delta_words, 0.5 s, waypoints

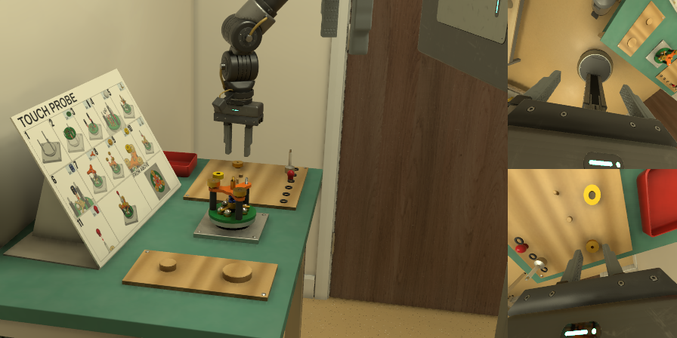R -23 546 1628, 0 100 0, -95 0 31, 37. L 114 140 875, 0 100 0, -18 0 98, 110. Camera 592, 1 34 94, 100 -3 0

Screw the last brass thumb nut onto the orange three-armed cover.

R down 28 away 1 cw 1 L right 0
